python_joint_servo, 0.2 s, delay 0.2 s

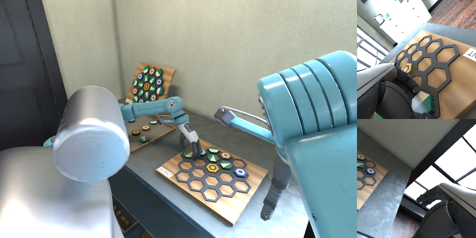R joints 155 59 -64 107 99 -116 50, 482 -297 296, 0 0 -100, 100 0 0, 96, tips 15 -12 123, 21 106 124, 4 106 125. L joints 112 44 -71 93 105 -74 -28, 621 142 37, 0 0 -100, -23 97 0, 39, tips 15 -19 124, 21 -73 125, 4 -74 125. Torso joints 29. Base. Camera 199 -374 550, 51 73 -46, 83 -56 3
right.servo_j([2.704, 1.029, -1.124, 1.865, 1.735, -2.017, 0.876])
right.gripper.move(0.096)
right.move_thumb(0.015, -0.012, 0.123)
right.move_index(0.021, 0.106, 0.124)
right.move_middle(0.004, 0.106, 0.125)
left.servo_j([1.953, 0.761, -1.231, 1.627, 1.829, -1.287, -0.482])
left.gripper.move(0.039)
left.move_thumb(0.015, -0.019, 0.124)
left.move_index(0.021, -0.073, 0.125)
left.move_middle(0.004, -0.074, 0.125)
torso.move(0.029)
base.move(0.000, 0.000, 0.000)

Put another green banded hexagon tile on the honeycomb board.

left.gripper.move(0.043)
left.move_thumb(0.015, -0.018, 0.124)
left.move_index(0.021, -0.076, 0.125)
left.move_middle(0.004, -0.076, 0.125)
